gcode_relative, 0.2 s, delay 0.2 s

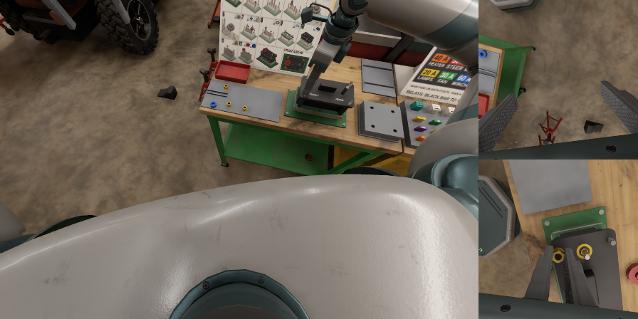R 487 -318 124, 0 0 -100, 72 -70 0, 16. L 657 267 294, 0 0 -100, 0 100 0, 128. Head -10 69. Camera 111 -10 551, 35 -6 -93, -17 -98 0

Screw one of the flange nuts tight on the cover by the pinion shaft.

T1 G91 G1 X0.0 Y0.0 Z-1.2 A0.0 B0.0 C0.0 S0.0
